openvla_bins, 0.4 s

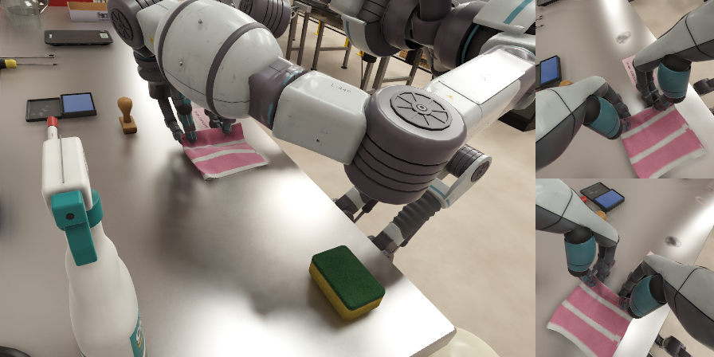R -99 -118 776, 2 99 17, -70 -10 71, 0, tips 23 51 151, 30 70 154, 6 69 153. L -170 -95 731, 30 89 35, 47 17 -86, 0, tips 23 -51 152, 30 -70 154, 6 -69 153. Camera 404, 11 -80 -58

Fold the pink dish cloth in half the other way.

128 128 128 128 128 128 33 128 117 131 129 136 130 128 135 129 128 128 128 128 128 128 33 126 141 130 128 120 130 127 123 129
